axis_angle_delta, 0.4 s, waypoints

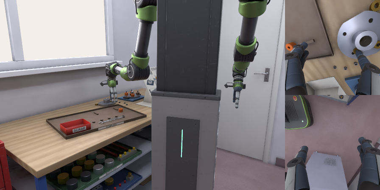R 600 -220 45, 0 0 -100, 100 0 0, 126, tips 0 -75 146, 12 74 147, -12 74 147. L 391 602 56, -11 -9 -99, 78 61 -14, 125, tips 0 71 145, 12 -71 147, -12 -71 147. Base. Camera -929 -129 436, 91 35 -23, 35 -94 -1

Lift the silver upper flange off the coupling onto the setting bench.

right position: 0.0 0.0 0.0
left position: 0.0 -0.4 -0.9; gripper: 12.5; thumb: 0.0 0.0 0.0; index: 0.0 0.1 0.0; middle: 0.0 0.1 0.0
base: 0.0 0.0 0.0
